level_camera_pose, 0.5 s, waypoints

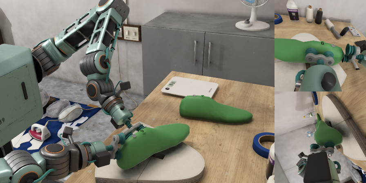R -65 515 678, 80 21 57, -18 98 -12, 40. L -22 525 736, 58 49 -65, -74 0 -67, 0. Camera 637, -2 46 89, 100 4 0
R484629420580521557482598488040 L494631434558549435426500433000

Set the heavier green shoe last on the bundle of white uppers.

R483631417580521557483598488040 L493632432558548434425500434000
